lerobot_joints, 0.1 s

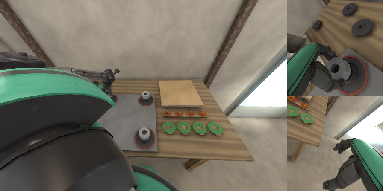R joints 28 107 -39 126 94 -32 3, 400 -338 215, 0 1 -100, 91 42 1, 84, tips 15 -3 124, 24 96 125, 6 96 125, -10 40 66, -22 39 59. L joints 74 99 -103 95 54 -75 125, 254 667 78, 0 1 -100, 40 -92 -1, 50, tips 14 -13 124, 23 -78 125, 6 -78 125, -10 -43 56, -22 -42 51. Torso joints 304. Base. Head 45 42. Camera 86 58 585, 48 53 -70, 71 -71 -5
{"right_j1.pos": 28.2, "right_j2.pos": 107.3, "right_j3.pos": -39.1, "right_j4.pos": 126.4, "right_j5.pos": 93.7, "right_j6.pos": -32.5, "right_j7.pos": 2.6, "right_grip.pos": 88, "right_thumb_x.pos": 14.7, "right_thumb_y.pos": -2.9, "right_thumb_z.pos": 124.1, "right_index_x.pos": 24.0, "right_index_y.pos": 96.2, "right_index_z.pos": 125.0, "right_middle_x.pos": 6.4, "right_middle_y.pos": 96.3, "right_middle_z.pos": 124.9, "right_ring_x.pos": -9.7, "right_ring_y.pos": 40.4, "right_ring_z.pos": 66.1, "right_little_x.pos": -21.5, "right_little_y.pos": 39.0, "right_little_z.pos": 59.1, "left_j1.pos": 74.3, "left_j2.pos": 99.4, "left_j3.pos": -103.1, "left_j4.pos": 95.5, "left_j5.pos": 53.9, "left_j6.pos": -74.9, "left_j7.pos": 124.6, "left_grip.pos": 52, "left_thumb_x.pos": 14.4, "left_thumb_y.pos": -13.5, "left_thumb_z.pos": 124.4, "left_index_x.pos": 23.3, "left_index_y.pos": -78.5, "left_index_z.pos": 125.4, "left_middle_x.pos": 5.8, "left_middle_y.pos": -77.6, "left_middle_z.pos": 125.1, "left_ring_x.pos": -9.9, "left_ring_y.pos": -43.4, "left_ring_z.pos": 55.7, "left_little_x.pos": -21.7, "left_little_y.pos": -41.5, "left_little_z.pos": 51.2, "t1.pos": 304.2, "forward.pos": 0.0, "left.pos": 0.0, "turn_left.pos": 0.0, "pan.pos": 45.1, "tilt.pos": 42.0}

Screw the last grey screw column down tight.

{"right_j1.pos": 28.4, "right_j2.pos": 107.5, "right_j3.pos": -38.9, "right_j4.pos": 126.5, "right_j5.pos": 93.9, "right_j6.pos": -32.7, "right_j7.pos": 2.7, "right_grip.pos": 88, "right_thumb_x.pos": 14.6, "right_thumb_y.pos": -2.8, "right_thumb_z.pos": 124.1, "right_index_x.pos": 23.9, "right_index_y.pos": 96.3, "right_index_z.pos": 124.9, "right_middle_x.pos": 6.3, "right_middle_y.pos": 97.0, "right_middle_z.pos": 124.8, "right_ring_x.pos": -9.8, "right_ring_y.pos": 40.6, "right_ring_z.pos": 65.3, "right_little_x.pos": -21.3, "right_little_y.pos": 39.1, "right_little_z.pos": 58.7, "left_j1.pos": 73.0, "left_j2.pos": 102.2, "left_j3.pos": -103.1, "left_j4.pos": 98.5, "left_j5.pos": 50.1, "left_j6.pos": -68.9, "left_j7.pos": 118.7, "left_grip.pos": 36, "left_thumb_x.pos": 16.6, "left_thumb_y.pos": -47.2, "left_thumb_z.pos": 116.5, "left_index_x.pos": 21.7, "left_index_y.pos": -60.1, "left_index_z.pos": 122.1, "left_middle_x.pos": 5.4, "left_middle_y.pos": -60.6, "left_middle_z.pos": 120.9, "left_ring_x.pos": -10.3, "left_ring_y.pos": -42.8, "left_ring_z.pos": 55.8, "left_little_x.pos": -21.1, "left_little_y.pos": -41.1, "left_little_z.pos": 51.6, "t1.pos": 303.4, "forward.pos": 0.1, "left.pos": -0.1, "turn_left.pos": 0.0, "pan.pos": 45.0, "tilt.pos": 42.0}
